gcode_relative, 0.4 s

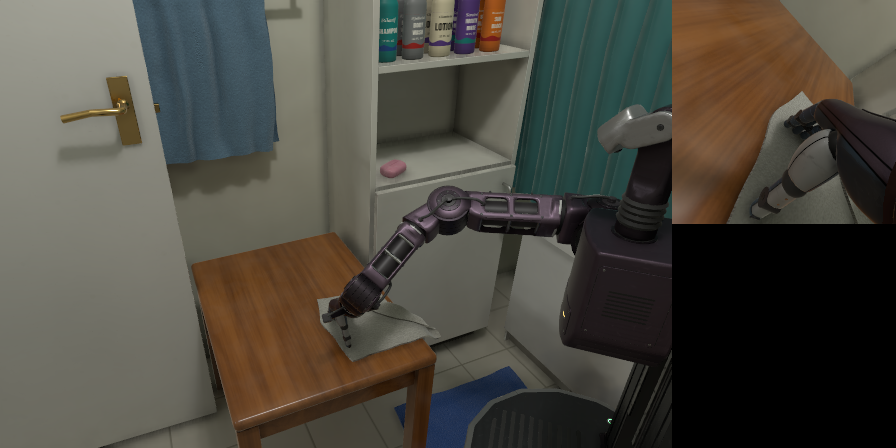R 579 22 514, 0 0 -100, 70 -71 0, 81, tips 11 -9 103, 18 89 104, 2 90 105, -10 90 102, -23 87 86. Camera 239 829 1299, 34 -80 -49, -92 -38 -2

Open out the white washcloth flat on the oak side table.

G91 G1 X27.3 Y27.8 Z0.4
M100 (thumb) 0.9 -1.0 -0.6
M100 (middle) 0.9 -0.6 0.4
